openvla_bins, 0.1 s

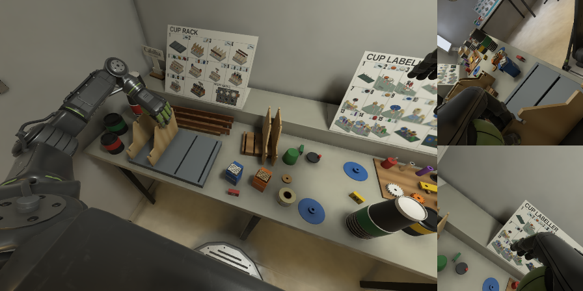R 382 -103 302, 0 62 79, 34 -74 58, 96, tips 15 -12 123, 21 106 124, 4 106 125, -13 107 122, -28 104 102. L -221 -87 653, 17 55 82, -84 -35 41, 0, tips 16 -40 124, 21 -55 125, 4 -53 125, -13 -50 121, -27 -50 109. Base. Head 20 52. Camera 608, 0 -61 -79

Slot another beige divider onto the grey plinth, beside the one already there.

128 128 128 128 128 128 255 128 128 128 128 128 128 128 128 128 128 128 128 128 128 128 127 129 129 128 128 128 2 128 128 128 128 128 128 128 128 128 128 128 128 128 128 128 128 128 128 128 128
